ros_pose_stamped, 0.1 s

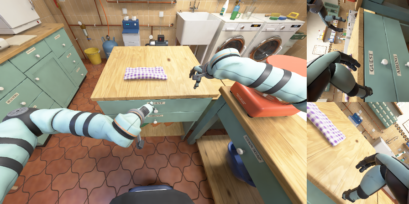R 622 -231 907, 14 0 -99, 99 0 14, 60, tips 12 3 104, 18 75 105, 3 75 105. L 493 19 841, 53 20 -83, -63 75 -22, 53, tips 13 -6 104, 18 -72 106, 3 -72 105. Base. Head -3 34. Camera 225 -5 1235, 64 -4 -77, -5 -100 1
right_pose: {position: {x: 0.6222, y: -0.2309, z: 0.9073}, orientation: {x: 0.705, y: 0.705, z: 0.049, w: 0.047}}
right_gripper: {position: 0.0595}
right_thumb: {thumb_x: 0.0124, thumb_y: 0.0030, thumb_z: 0.1045}
right_index: {index_x: 0.0179, index_y: 0.0751, index_z: 0.1052}
right_middle: {middle_x: 0.0031, middle_y: 0.0752, middle_z: 0.1052}
left_pose: {position: {x: 0.4935, y: 0.0191, z: 0.8407}, orientation: {x: -0.354, y: 0.887, z: -0.005, w: 0.295}}
left_gripper: {position: 0.0534}
left_thumb: {thumb_x: 0.0126, thumb_y: -0.0064, thumb_z: 0.1045}
left_index: {index_x: 0.0178, index_y: -0.0724, index_z: 0.1055}
left_middle: {middle_x: 0.0035, middle_y: -0.0725, middle_z: 0.1051}
base: {forward: 0.0000, left: 0.0000, turn_left: 0.000}
head: {pan: -0.052, tilt: 0.600}

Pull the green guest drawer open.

right_pose: {position: {x: 0.6233, y: -0.2316, z: 0.9095}, orientation: {x: 0.706, y: 0.705, z: 0.049, w: 0.047}}
right_gripper: {position: 0.0600}
right_thumb: {thumb_x: 0.0124, thumb_y: 0.0026, thumb_z: 0.1045}
right_index: {index_x: 0.0178, index_y: 0.0745, index_z: 0.1052}
right_middle: {middle_x: 0.0032, middle_y: 0.0746, middle_z: 0.1053}
left_pose: {position: {x: 0.4804, y: 0.0103, z: 0.8192}, orientation: {x: -0.310, y: 0.883, z: -0.010, w: 0.351}}
left_thumb: {thumb_x: 0.0126, thumb_y: -0.0066, thumb_z: 0.1045}
left_index: {index_x: 0.0178, index_y: -0.0725, index_z: 0.1055}
left_middle: {middle_x: 0.0035, middle_y: -0.0720, middle_z: 0.1052}
base: {forward: -0.0001, left: 0.0000, turn_left: 0.000}
head: {pan: -0.052, tilt: 0.602}
